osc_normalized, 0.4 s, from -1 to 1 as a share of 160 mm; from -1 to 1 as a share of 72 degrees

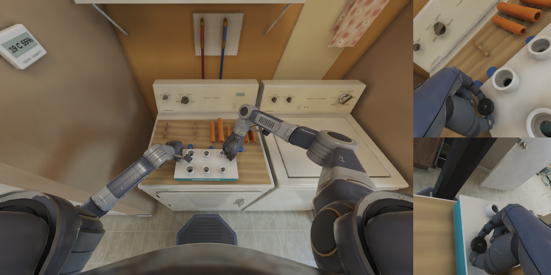R 433 -133 993, -1 0 -100, -84 54 1, 15, tips 16 25 125, 15 67 126, 7 44 74, -10 40 66, -21 39 59. L 436 139 991, 0 0 -100, -99 16 0, 15, tips 15 -25 124, 15 -67 125, 7 -44 74, -10 -40 66, -21 -39 59. Base. Head 0 55. Camera 106 0 1628, 57 0 -82, 0 -100 0

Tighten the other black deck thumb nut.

[0.000, 0.001, -0.005, 0.000, -0.004, -0.403, 0.99, 0.003, 0.047, -0.019, 0.012, -0.069, -0.021, 0.000, 0.000, -0.020, 0.000, -0.001, -0.015, 0.006, 0.000, -0.017, -0.006, -0.008, -0.006, 0.001, 0.005, -0.371, 1.00, 0.007, -0.038, -0.011, 0.012, 0.055, -0.016, 0.000, 0.001, -0.020, 0.000, 0.000, -0.019, 0.005, 0.000, -0.019, 0.000, 0.000, 0.000, 0.000, 0.000]
